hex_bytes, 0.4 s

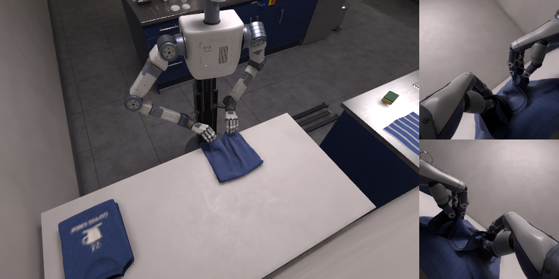R 20 1108 810, 64 63 -45, 51 -78 -36, 4, tips 16 38 124, 21 57 126, 4 57 125, -12 51 122, -27 53 109. L 116 1110 860, 0 63 -78, 0 78 63, 0, tips 14 -39 125, 20 -53 126, 3 -51 126, -12 -47 121, -28 -49 110. Base. Camera 1183, 0 81 59, 100 0 0

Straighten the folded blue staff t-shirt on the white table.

7CD78A81A7B47E081EFFF8008008008008008008008008008008008008008008007C688A80084A7C77D6FFF800800800800800800800800800800800800800800800800800800
